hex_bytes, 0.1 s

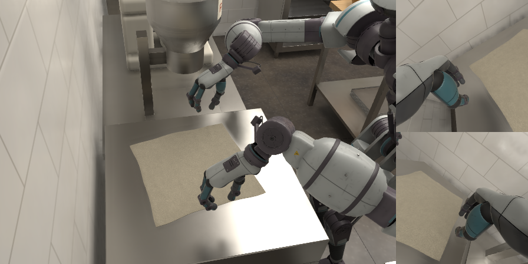R 37 805 1037, -18 98 -9, -89 -20 -40, 35, tips 22 29 153, 30 84 155, 6 85 154. L 76 794 616, 0 100 0, 96 0 29, 35, tips 22 -29 153, 30 -84 155, 6 -85 154. Camera 1917, 1 67 74, 100 -1 0

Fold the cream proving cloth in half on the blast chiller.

81187E8508107FB80EC1980081380080080080080080080087A7F98407FE8057E7C0D8007F3800800800800800800800
